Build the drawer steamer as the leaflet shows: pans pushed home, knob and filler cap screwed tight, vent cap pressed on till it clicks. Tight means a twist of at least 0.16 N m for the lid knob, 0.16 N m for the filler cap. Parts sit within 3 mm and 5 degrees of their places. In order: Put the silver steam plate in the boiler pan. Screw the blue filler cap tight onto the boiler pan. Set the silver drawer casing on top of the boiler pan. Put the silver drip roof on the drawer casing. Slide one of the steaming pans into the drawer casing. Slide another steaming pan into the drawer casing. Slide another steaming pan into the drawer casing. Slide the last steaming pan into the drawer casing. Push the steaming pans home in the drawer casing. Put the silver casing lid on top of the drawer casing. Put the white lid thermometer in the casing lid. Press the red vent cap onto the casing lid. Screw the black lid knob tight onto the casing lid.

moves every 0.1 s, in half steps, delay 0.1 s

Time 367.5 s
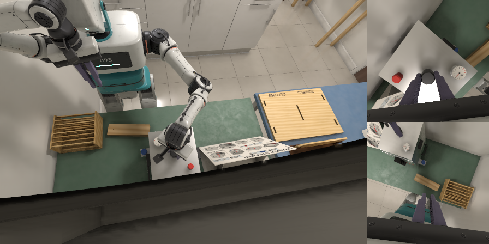C567 R428638343506600493405503467012e352591350 L502691292500600500426500567039e528654355

L498500500500578500500
L500500500500578500500
L500500500500578500500
L500500500500576500500
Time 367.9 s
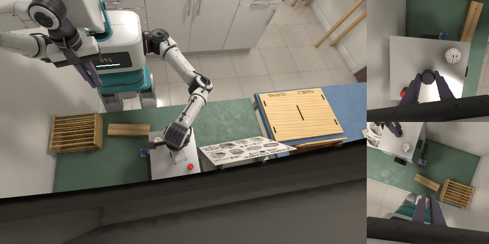C567 R428638343506600493405503467012e352591350 L503691292500600500477500597039e528654355

L500500500500576500500
L500500500500578500500
L500500500500578500500
L500500500500578500500
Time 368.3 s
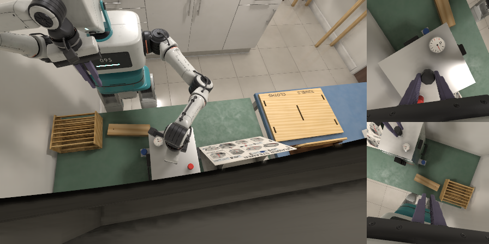C567 R428638343506600493405503467012e352591350 L503691292500600500543500590039e528653356

L498500500500576500500
L498500500500576500500
L500500500500578500500
L500500500500578500500
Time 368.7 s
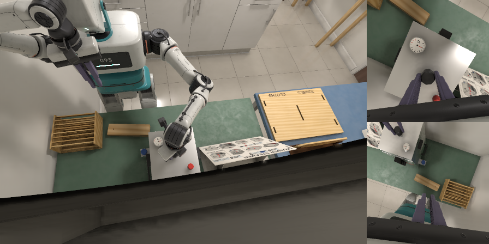C567 R428638343506600493405503467012e352591350 L502691292500600500586500551039e529653356

L500500500500578500500
L500500500500562500500
L500500500500530500500
hold
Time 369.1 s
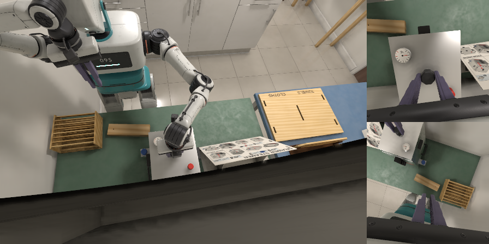C567 R428638343506600493405503467012e352591350 L502691292500600500598500517039e529652356

hold
L500500500500500500520
hold
hold
hold
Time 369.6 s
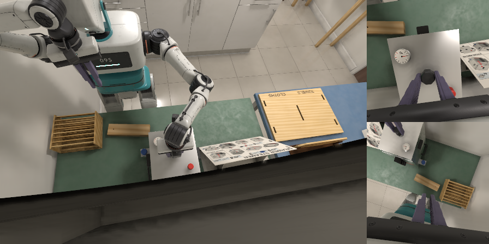C567 R428638343506600493405503467012e352591350 L502691292500600500599500517058e529652356

hold
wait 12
L500500500500488500500
L500500500500464500500
L500500500500446500500
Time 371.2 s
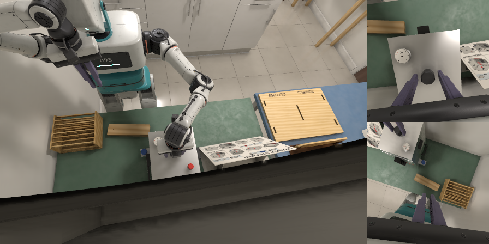C567 R428638343506600493405503467012e352591350 L502691292500600500597500525059e529653356

L500500500500440500500
L500500500500440500500
L500500500500440500500
L500500500500440500500
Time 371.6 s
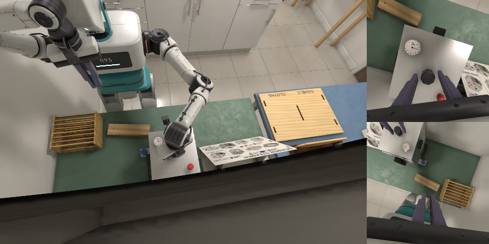C567 R428638343506600493405503467012e352591350 L502691292500600500576500565059e528654356

L500500500500442500500
L500500500500442500500
L500500500500440500500
L500500502500440500500
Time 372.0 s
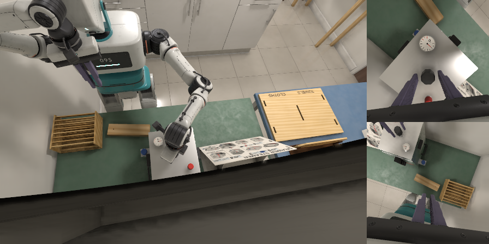C567 R428638343506600493405503467012e352591350 L502691292500600500539500592059e528655355

L502500502502440500500
L500500500502440500500
L500500500500440500500
L500500500500440500500
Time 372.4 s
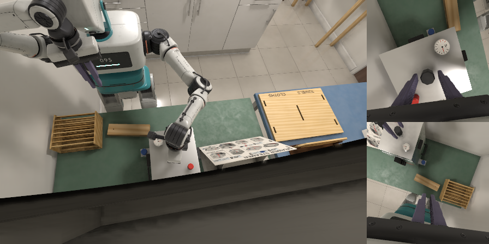C567 R428638343506600493405503467012e352591350 L502691292500600501493499600059e527655355

L500500500500440500500
L500500500500442500500
L500500500500442500500
L500500500500440500500
